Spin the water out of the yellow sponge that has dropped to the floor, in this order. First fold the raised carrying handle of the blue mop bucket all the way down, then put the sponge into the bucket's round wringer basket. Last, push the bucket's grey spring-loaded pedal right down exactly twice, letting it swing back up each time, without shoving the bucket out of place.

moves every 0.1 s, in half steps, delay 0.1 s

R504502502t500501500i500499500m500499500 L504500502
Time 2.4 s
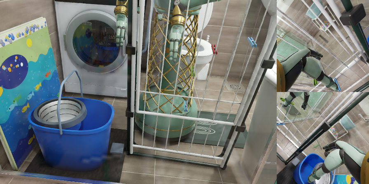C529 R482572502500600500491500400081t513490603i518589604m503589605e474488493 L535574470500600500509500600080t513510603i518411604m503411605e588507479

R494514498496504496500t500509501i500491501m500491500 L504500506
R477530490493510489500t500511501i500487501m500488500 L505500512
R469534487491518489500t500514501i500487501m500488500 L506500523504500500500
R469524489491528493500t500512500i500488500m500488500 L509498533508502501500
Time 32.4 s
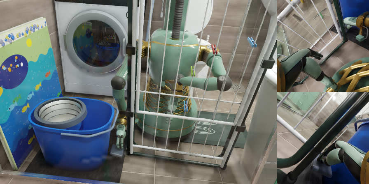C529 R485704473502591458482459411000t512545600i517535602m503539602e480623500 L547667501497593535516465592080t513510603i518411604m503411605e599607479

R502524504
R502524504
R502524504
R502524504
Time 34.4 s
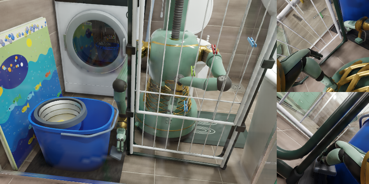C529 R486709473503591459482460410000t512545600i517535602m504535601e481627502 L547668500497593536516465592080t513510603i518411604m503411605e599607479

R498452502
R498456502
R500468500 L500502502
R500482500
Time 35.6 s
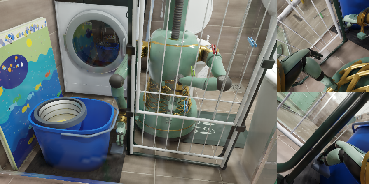C529 R485700473502591459482460410000t511546600i517535602m504534600e478619498 L547667500497593535516466593080t513510603i518411604m503411605e599607479

R500520502
R502522502
R502524502
R500524504
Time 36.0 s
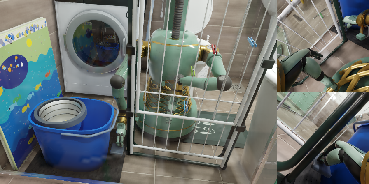C529 R485702473502591458482459410000t511546599i517535602m504534599e479621499 L547667501497593535516466593080t513510603i518411604m503411605e599607479

R500526504m500496500
R502526504
R502528504
R502528504
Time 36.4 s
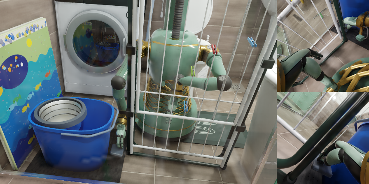C529 R485704473502591458482459410000t511546599i517535602m504534598e480623500 L547667501497593535516465592080t513510603i518411604m503411605e599607479

R502528504
R502528504
R502528504
R500528504
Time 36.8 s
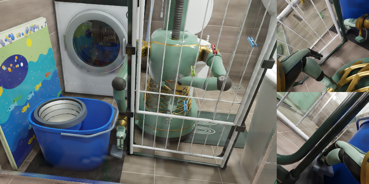C529 R485706473502591458482459410000t511546599i517535602m504534598e481625501 L547667501497593535516465592080t513510603i518411604m503411605e599607479

R500528504
R502528504
R502526504
R500524504
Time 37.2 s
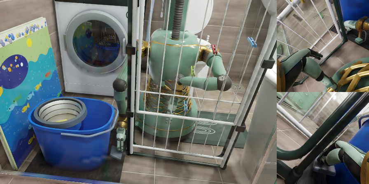C529 R486710473502591459482460410000t511546599i517535602m504534598e482628502 L547667500497593535516465592080t513510603i518411604m503411605e599607479

hold
hold
R498516504
hold
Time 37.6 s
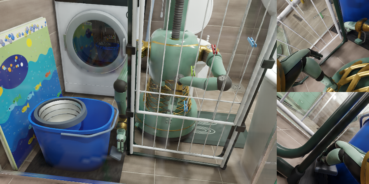C529 R486711473502591459482460410000t511546599i517535602m504534598e482629503 L547667500497593535516466593080t513510603i518411604m503411605e599607479

hold
hold
R498490504
R498464504
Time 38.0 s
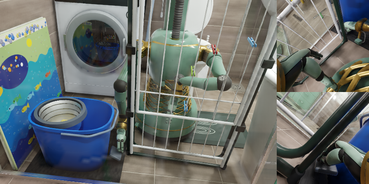C529 R486711473502591459482460410000t511546599i517535602m504534598e482629503 L547667500497593535516465592080t513510603i518411604m503411605e599607479

R498448502
R498448504
R499454510500502500500
R500460520502504500500m500497499
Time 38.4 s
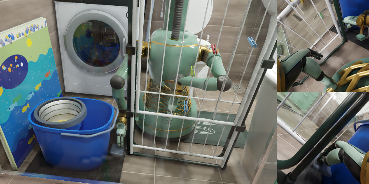C529 R485701474502591459481460410000t511545600i517535602m504533599e479620498 L546667500497593536516465592080t513510603i518411604m503411605e599607479

R501474540504506498500i498483489 L502502502
R499490560504508498500
R490494573506512496500
R482492579510514495500
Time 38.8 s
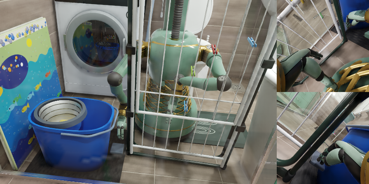C529 R485695482501592462477463410000t511545600i517535602m504533599e476617498 L547667501497593536516465592080t513510603i518411604m503411605e599607479

R474490576511514493500
R468488574511514493500
R462484571513512491500
R457482567515512491500
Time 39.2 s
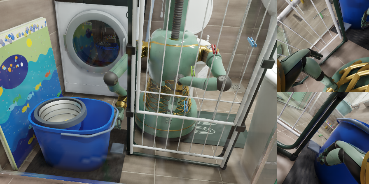C529 R480692500502595469466472410000t511545600i517535602m504533599e470618503 L547667501497593536516465592080t513510603i518411604m503411605e599607479

R451478560513512491500
R452474554513512491500i498484489m500498499
R458476545511510493500t503507497i500498499m499511505
R465482531506508494500t501472507i503529506m499537509
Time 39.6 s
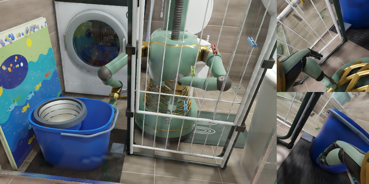C529 R469687514508597479456484412000t511545600i517534602m504533599e462613508 L547667501497593536516465592080t513510603i518411604m503411605e599607479

R481490517504504498500t499448504i502550503m499552507
Rt499448505i500547501m499548507
R502500500500500500500t500455499i498534496m500532501
Rm500514498
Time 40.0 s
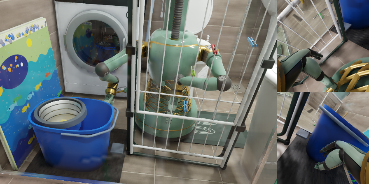C529 R465684518510598482453489413066t511502606i519582607m503579607e460610510 L547667501497593536516465592080t513510603i518411604m503411605e599607479

hold
hold
hold
hold
